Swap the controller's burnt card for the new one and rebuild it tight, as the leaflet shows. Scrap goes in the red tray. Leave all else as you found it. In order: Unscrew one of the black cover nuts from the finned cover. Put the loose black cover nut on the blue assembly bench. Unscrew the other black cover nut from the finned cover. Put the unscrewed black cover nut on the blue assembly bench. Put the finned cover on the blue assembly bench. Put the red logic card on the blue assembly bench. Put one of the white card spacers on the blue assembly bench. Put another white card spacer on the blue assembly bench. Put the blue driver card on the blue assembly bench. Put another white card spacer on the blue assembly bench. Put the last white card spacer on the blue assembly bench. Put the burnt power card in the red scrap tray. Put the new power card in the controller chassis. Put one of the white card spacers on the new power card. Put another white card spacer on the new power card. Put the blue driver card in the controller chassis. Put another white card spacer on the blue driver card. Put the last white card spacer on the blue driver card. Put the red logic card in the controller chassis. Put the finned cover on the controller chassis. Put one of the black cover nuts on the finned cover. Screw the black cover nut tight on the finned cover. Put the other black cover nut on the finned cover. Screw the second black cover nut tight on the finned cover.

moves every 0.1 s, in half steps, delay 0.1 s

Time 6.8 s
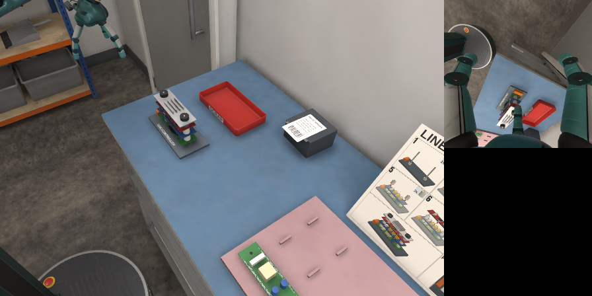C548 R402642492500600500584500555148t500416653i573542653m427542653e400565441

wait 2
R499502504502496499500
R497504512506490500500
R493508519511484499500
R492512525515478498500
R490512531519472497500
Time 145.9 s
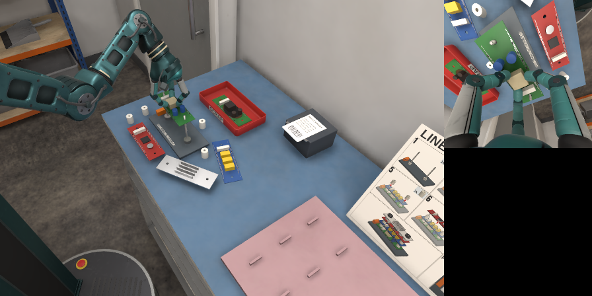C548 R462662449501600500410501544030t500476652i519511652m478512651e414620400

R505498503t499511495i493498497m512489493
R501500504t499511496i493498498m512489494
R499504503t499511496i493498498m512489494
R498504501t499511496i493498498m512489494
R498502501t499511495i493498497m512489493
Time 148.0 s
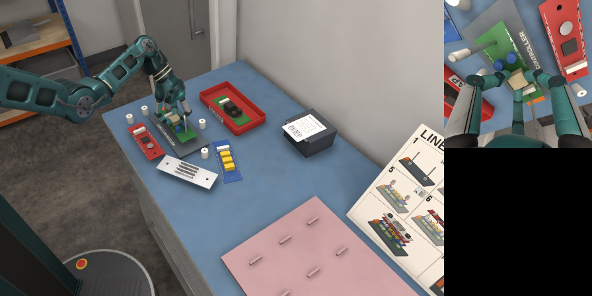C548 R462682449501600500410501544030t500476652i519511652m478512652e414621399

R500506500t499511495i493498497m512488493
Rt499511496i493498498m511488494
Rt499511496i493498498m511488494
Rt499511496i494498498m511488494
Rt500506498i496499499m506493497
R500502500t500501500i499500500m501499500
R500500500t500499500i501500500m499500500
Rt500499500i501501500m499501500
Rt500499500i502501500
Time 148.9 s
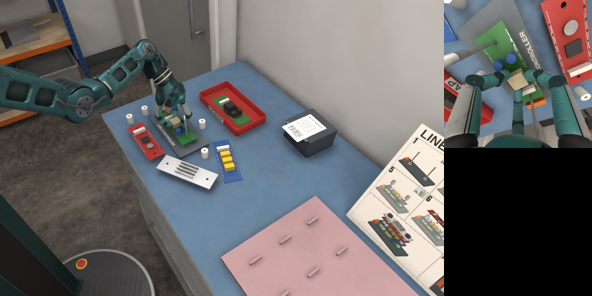C548 R462683449501600500410501544033t500475652i519511652m477513652e414621399

hold
R500490500
R500466500t500500499
R504452501500496500500t500500499
R516456503500488500500i502501500
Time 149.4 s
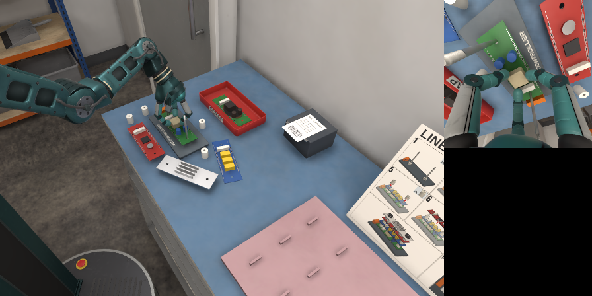C548 R462681449501600500410501544035t500474652i521512652m476514652e414621399

R529468505500480500500t500499500i503502500
R540478508500470500500t500498501m499500501
R543488509500466500500
R545492508500464500500
R542494507500464500500
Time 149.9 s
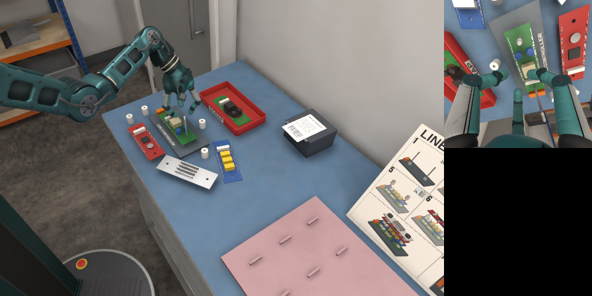C548 R470673451501600500403501524039t500472652i524514652m476514652e417620399

R540502506500466500500
R533512506500466500500
R527518506500466500500
R523522505502464499500
R520528504502464499500
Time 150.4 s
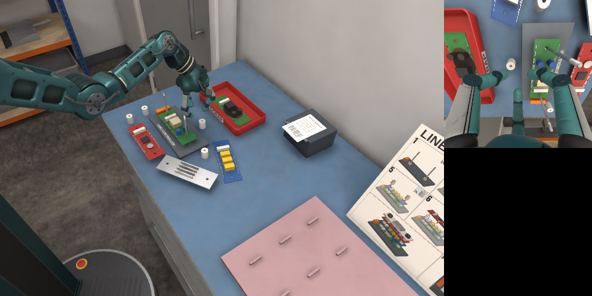C548 R480674452500600500400500491039t500472652i524514652m476514653e423617398

R513532502500466500500
R511534503500468500500
R507528502502476499500
R504514501502488499500
hold
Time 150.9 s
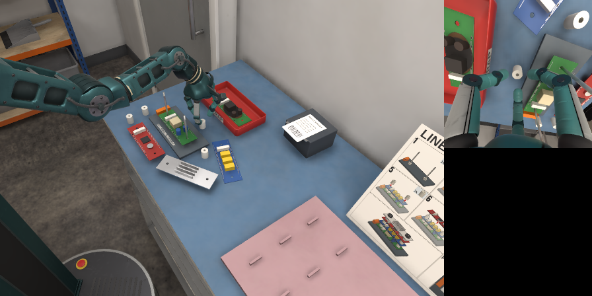C548 R484682453500600500407500462039t500472652i524514652m476514653e425617396

R500500500
hold
hold
R500512500
R500524500
R498526501498500501500
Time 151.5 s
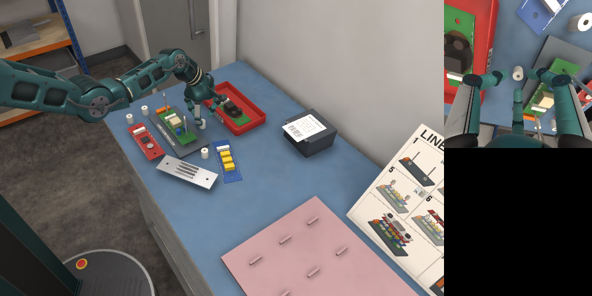C548 R484684453500600500408500461039t500472652i524514652m476514653e425617396

R498520501
R500512500
hold
hold
hold
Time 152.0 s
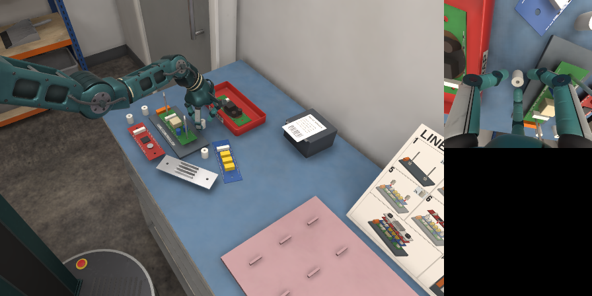C548 R484688453500600500408500461039t500472652i524514652m476514653e426616397

Rt500505500i496498501m505497500
R500502500t500511500i491495501m510494500
Rt500512500i490494500m511494500
Rt500502499i497498498m504498498
Rt500506498i492495496m508495496
Rt500503499i497498498m504498498
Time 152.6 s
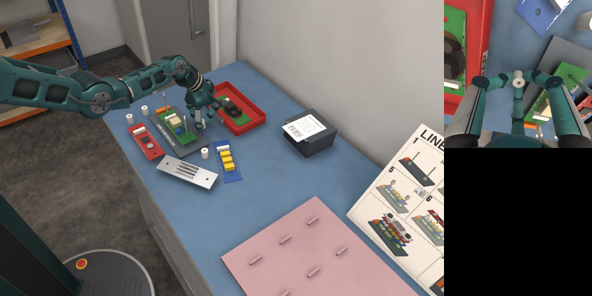C548 R484689453500600500408500461020t500482652i516509653m485509653e426615397

Rt500507498i492495497m508495497
R500496500t500510496i487493494m513493494
R500474500t500511495i486492493m514492493
R499450498i486492493
R494424487501506502500
